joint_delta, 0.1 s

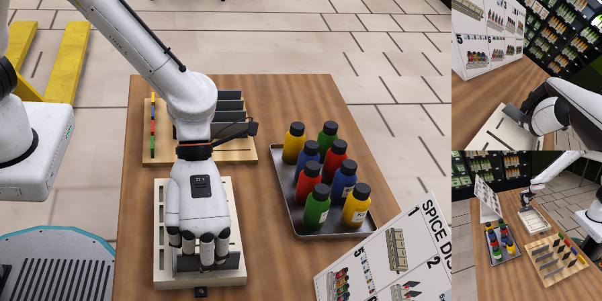R joints 19 18 114 -69 49 89, 551 -295 918, 0 -3 -100, 16 -99 3, 1, tips 22 55 177, 34 78 178, 9 77 179, -14 61 79, -31 59 72. Torso joints 505. Base. Camera 535 -839 1644, 5 76 -65, 100 -1 6

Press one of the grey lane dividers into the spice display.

R500501498501501499502t500499499i500502500m499501500r500500500l501500500 B500500500
